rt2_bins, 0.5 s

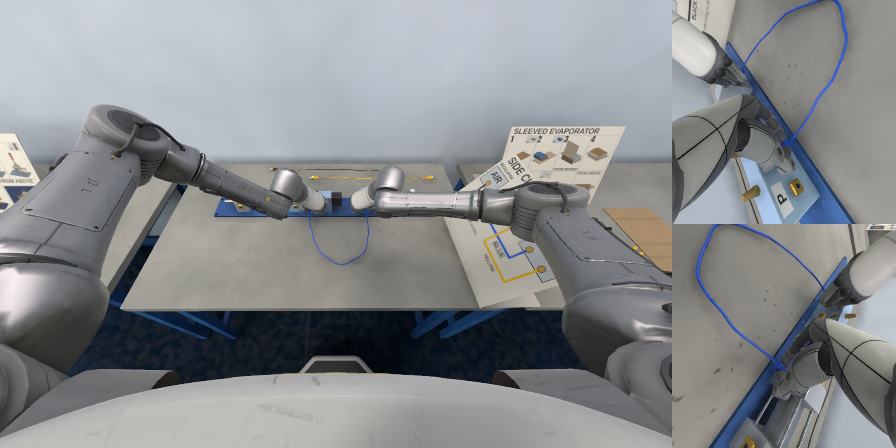R 688 -118 51, 44 -30 -85, 4 95 -32, 0, tips 18 39 123, 19 62 123, 7 48 68, -11 46 60. L 683 104 50, 43 31 -85, -4 95 32, 0, tips 18 -40 122, 19 -63 123, 7 -49 67, -11 -47 60. Base. Head 0 53. Camera 128 -1 713, 60 0 -80, 0 -100 0

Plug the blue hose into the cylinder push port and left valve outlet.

0 123 128 128 128 128 128 255 128 127 129 128 129 129 128 128 127 128 128 128 124 128 128 128 128 128 255 128 127 128 128 128 128 128 128 128 128 128 128 128 128 128 128 128
